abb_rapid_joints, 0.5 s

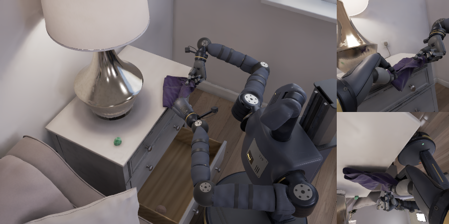R joints 106 133 -89 100 -45 99 -48, 232 -529 773, 79 61 -8, -30 28 -91, 0, tips 13 40 125, 17 53 126, 6 45 63, -10 43 56, -22 42 51. L joints 83 -20 -93 90 11 -32 98, 300 -416 772, -10 -73 -68, -44 64 -63, 0, tips 14 -39 125, 17 -52 126, 6 -45 63, -10 -43 56, -22 -42 51. Torso joints 372. Camera 692 662 2007, -19 -63 -75, -96 28 1
T_ROB_R: MoveAbsJ [106.2,133.3,-88.7,99.9,-45.4,99.3,-47.9], vmax, fine, tool0;
T_ROB_R: g_MoveTo 0.0;
T_ROB_R: Set_thumb [13.1,39.9,125.4];
T_ROB_R: Set_index [16.6,52.9,126.1];
T_ROB_R: Set_middle [6.5,45.0,62.7];
T_ROB_R: Set_ring [-10.2,43.2,56.0];
T_ROB_R: Set_little [-21.9,41.6,50.9];
T_ROB_L: MoveAbsJ [83.4,-19.7,-92.5,89.8,11.2,-31.8,98.4], vmax, fine, tool0;
T_ROB_L: g_MoveTo 0.0;
T_ROB_L: Set_thumb [13.8,-39.0,125.4];
T_ROB_L: Set_index [16.7,-51.6,125.7];
T_ROB_L: Set_middle [6.3,-44.8,62.8];
T_ROB_L: Set_ring [-10.2,-43.0,56.0];
T_ROB_L: Set_little [-22.0,-41.7,50.9];
Set_torso [371.8];

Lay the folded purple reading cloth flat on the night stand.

T_ROB_R: g_MoveTo 21.1;
T_ROB_R: Set_thumb [15.4,21.8,124.2];
T_ROB_R: Set_index [14.9,71.9,125.0];
T_ROB_R: Set_middle [6.5,43.4,72.0];
T_ROB_R: Set_ring [-10.2,40.6,64.6];
T_ROB_R: Set_little [-21.4,39.6,57.6];
T_ROB_L: Set_thumb [17.8,-68.5,112.5];
T_ROB_L: Set_index [21.9,-24.0,112.0];
T_ROB_L: Set_middle [6.3,-44.8,62.7];
T_ROB_L: Set_ring [-10.8,-42.6,55.6];
T_ROB_L: Set_little [-21.6,-41.7,50.7];
